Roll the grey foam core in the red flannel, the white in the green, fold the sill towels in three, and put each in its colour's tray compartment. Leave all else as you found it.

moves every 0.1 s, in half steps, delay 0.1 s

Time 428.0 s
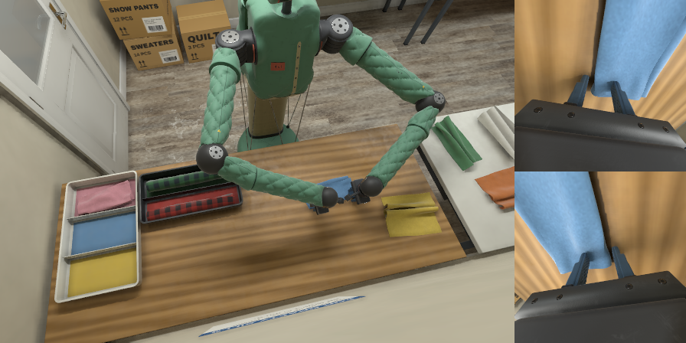C565 R567818352496598518522518404042e454715366 L616818364496598517478482596042e696744453

hold
R499500503 L498500501
R497502504 L496502502
R497504504 L497502504
R496504502 L497502504
R499504503
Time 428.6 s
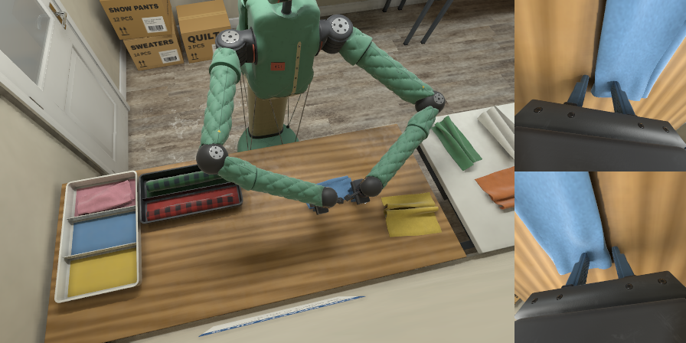C565 R567819353496598518522518404042e455715366 L616819364496598517478483596042e695744453

hold
hold
R497502504502500499488 L497502504503500501488
R497502504504500500500 L497502504504500500500
R496502506507500501500 L496502506510500502500
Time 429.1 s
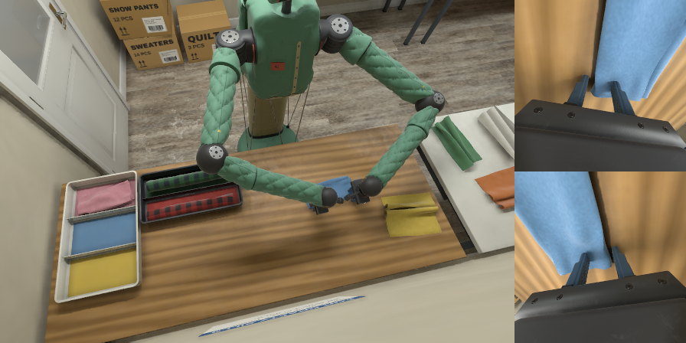C565 R567819353496598518522518404042e455715366 L616819364496598517478483596042e695744453

R497500508512500501500 L495502509512500503500
R496502511514500502500 L496502511512500503500
R497502512512500501500 L497502512512500501500
R497502512507500501500 L497502512510500502500
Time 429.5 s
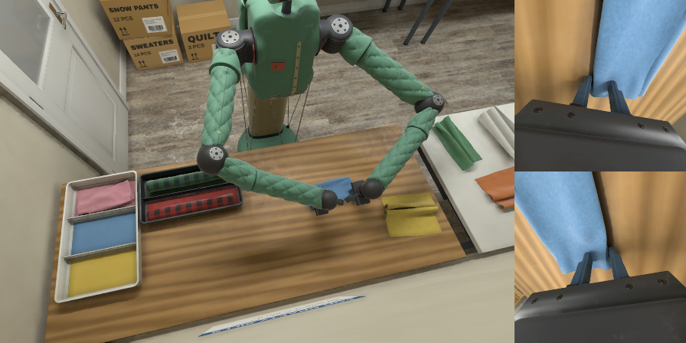C565 R567819353495597524521524405032e455717366 L616818364495597523479476595031e694745451

L496502511
hold
R497502508504500500497
R496502506504500500509
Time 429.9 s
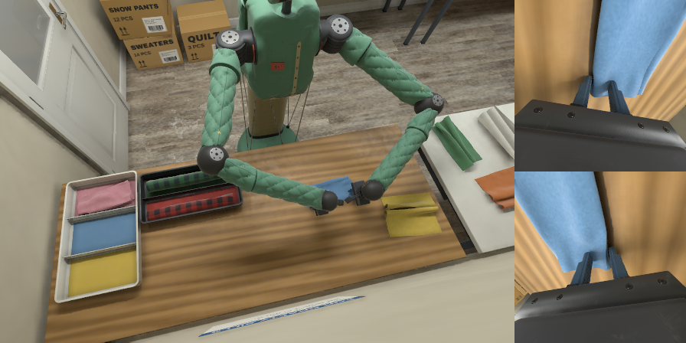C565 R567819354495597526521526406031e455717366 L616818365494596526479473594031e694745451

R498502505
hold
R498498501500500500500 L498496501500500500500
hold
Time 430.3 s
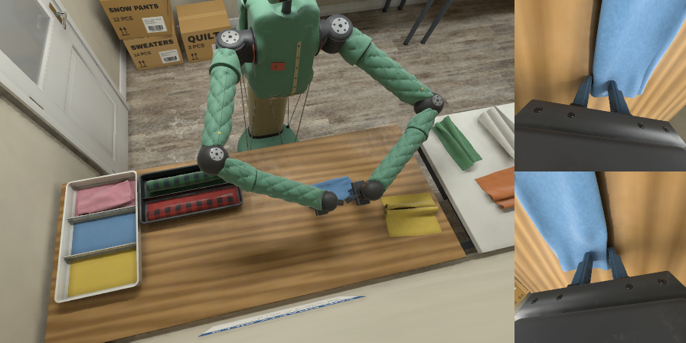C565 R567819354495596527521528406030e455718366 L616818365494596526479474594030e694745451

hold
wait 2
R498498501500500500490 L498498501500500500490
R497498504 L497498504
R497500504502500499500 L496500506503500501500
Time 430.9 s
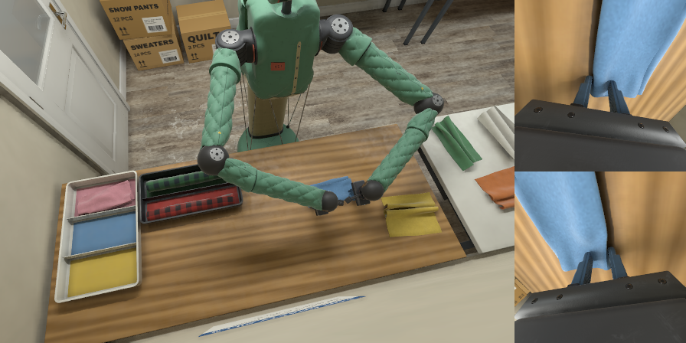C565 R567819354494596527521528406028e455718366 L616818365494596526479473594030e694745451

R498500505504500500500 L495502509507500501500
R497498508509500500500 L496500511509500500500
R498498510510500502500 L494502511509500500500
R497500508 L493500510507500501500
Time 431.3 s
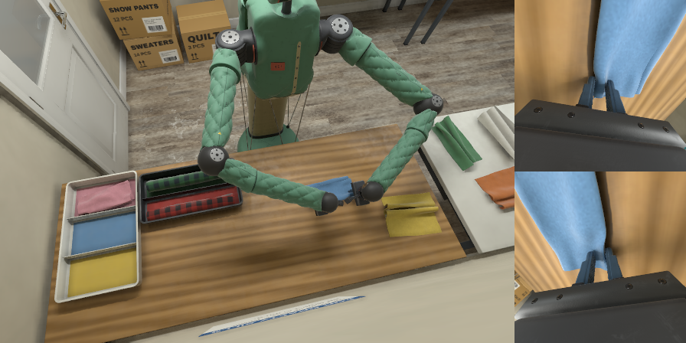C565 R567819355494595532521533408020e455719366 L616818366493595531479469593021e693745450

R498502505503500501500
L496502506503500501500
hold
hold
R498502505502500499490 L496502506502500499490
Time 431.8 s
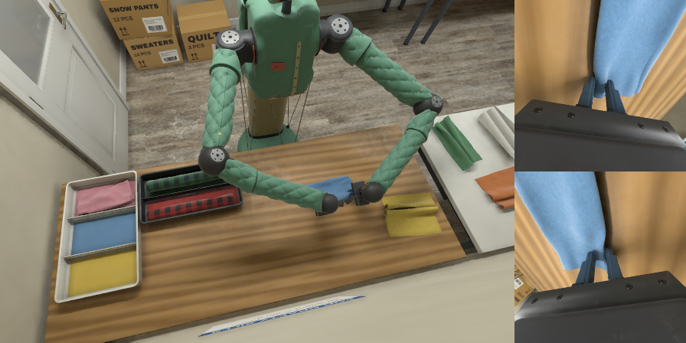C565 R567819355493594533520533408020e456720366 L615818367493594532479467592021e693746450

R498500505502500499490 L496500506502500499490
R497500508502500499490 L497500508503500501490
R498500510 L497496508503500501493
R496498511503500501500 L497496508502500499493
